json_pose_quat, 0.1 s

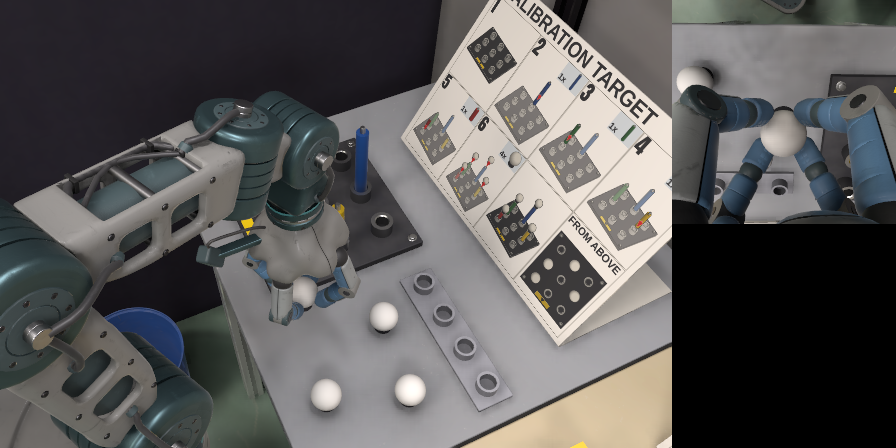R 236 -311 107, 1 0 -100, 95 -31 1, 29, tips 0 -25 156, 24 0 156, 0 24 157, -24 0 156. Base. Camera -207 -368 823, 60 2 -80, 3 -100 -1
{"arm": {"position": [0.236, -0.311, 0.107], "rotation": [0.004, 0.809, 0.588, 0.001], "gripper": 0.029, "thumb": [0.000, -0.025, 0.156], "index": [0.024, 0.000, 0.156], "middle": [0.000, 0.024, 0.157], "ring": [-0.024, 0.000, 0.156]}, "base": [0.000, 0.000, 0.000]}

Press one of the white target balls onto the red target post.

{"arm": {"position": [0.269, -0.299, 0.122], "rotation": [0.001, 0.809, 0.588, 0.000], "gripper": 0.015, "thumb": [0.000, 0.003, 0.140], "index": [-0.016, 0.000, 0.127], "middle": [0.000, -0.019, 0.125], "ring": [0.017, 0.000, 0.127]}}
